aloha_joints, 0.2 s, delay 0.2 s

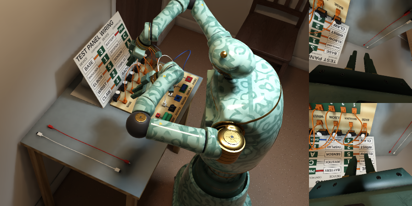R joints 130 56 -111 124 107 -88 95, 518 -243 252, 41 -1 -91, 1 100 0, 23. L joints 107 2 -89 116 103 -134 157, 465 -50 255, 69 0 -73, 2 100 1, 23. Torso joints 228. Base. Camera 357 999 1433, 1 -65 -76, -99 -12 9
[1.862, 0.041, -1.549, 2.033, 1.797, -2.343, 2.740, 0.21, 2.271, 0.983, -1.933, 2.156, 1.860, -1.540, 1.652, 0.21, 0.228, 0.000, 0.000, 0.000]

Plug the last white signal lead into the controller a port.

[1.864, 0.039, -1.550, 2.032, 1.798, -2.343, 2.742, 0.21, 2.272, 0.985, -1.933, 2.158, 1.860, -1.540, 1.652, 0.21, 0.228, 0.042, 0.013, 0.092]
